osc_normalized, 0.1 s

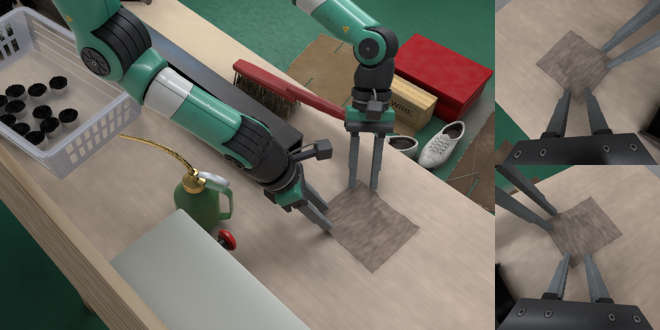R 414 3 24, 36 41 -84, 76 -65 0, 28. L 416 110 24, 37 -40 -84, -73 -69 0, 27. Base. Camera 717 -462 852, -45 42 -79, 69 72 -1

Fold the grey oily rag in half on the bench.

[0.003, 0.000, -0.014, 0.000, 0.000, 0.000, 0.31, 0.001, -0.002, -0.015, 0.000, 0.000, 0.000, 0.32, 0.000, 0.000, 0.000]
